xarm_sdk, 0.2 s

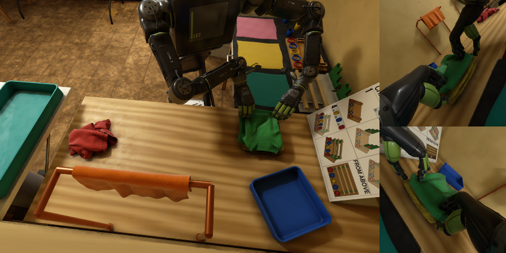R 384 109 60, 18 0 -98, 98 0 18, 28, tips 15 26 124, 21 69 126, 5 69 126, -12 68 122, -28 70 109. L 447 245 60, 21 -35 -91, -46 79 -41, 26, tips 15 -26 125, 21 -67 125, 4 -68 125, -13 -68 122, -28 -70 109. Base. Camera 806 -324 812, -49 17 -86, 33 94 0
right.set_servo_cartesian([383.8, 108.9, 59.9, 169.6, 0.2, 89.8])
right.set_gripper_position(247)
right.move_thumb(14.9, 26.2, 124.3)
right.move_index(21.2, 68.7, 125.6)
right.move_middle(4.5, 69.4, 126.0)
right.move_ring(-12.5, 68.0, 121.7)
right.move_little(-27.8, 69.9, 109.3)
left.set_servo_cartesian([447.0, 245.0, 60.0, -156.0, 0.1, -149.9])
left.set_gripper_position(234)
left.move_thumb(14.5, -26.1, 124.7)
left.move_index(20.9, -67.3, 125.2)
left.move_middle(3.7, -67.7, 125.3)
left.move_ring(-12.5, -67.8, 121.9)
left.move_little(-27.9, -70.2, 109.5)
base.move(0.0, 0.0, 0.0)

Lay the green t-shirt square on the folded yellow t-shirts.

right.set_servo_cartesian([372.3, 113.4, 56.8, 170.0, 0.3, 89.9])
right.set_gripper_position(253)
right.move_thumb(14.8, 26.4, 124.3)
right.move_index(20.8, 70.8, 125.6)
right.move_middle(4.4, 69.0, 126.4)
right.move_ring(-12.4, 67.7, 121.2)
right.move_little(-27.8, 70.1, 109.3)
left.set_servo_cartesian([435.7, 250.6, 59.7, -156.0, 0.1, -149.9])
left.set_gripper_position(212)
left.move_thumb(15.1, -27.0, 124.1)
left.move_index(21.0, -66.6, 125.0)
left.move_middle(3.7, -68.3, 125.1)
left.move_ring(-12.5, -67.9, 121.9)
left.move_little(-27.9, -70.7, 109.5)
base.move(0.0, -0.1, 0.0)
